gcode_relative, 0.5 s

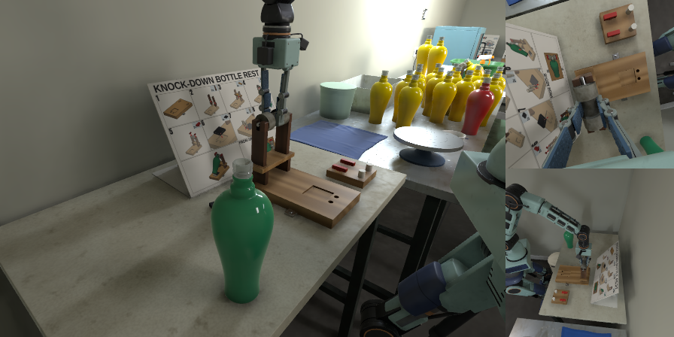R 485 -237 194, -1 0 -100, -91 42 1, 30. Base. Camera 346 504 420, 22 -87 -45, -97 -26 2

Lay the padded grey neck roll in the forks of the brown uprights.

G91 G1 X0.1 Y-0.1 Z-11.2 A0.0 B0.0 C0.0 S21.8
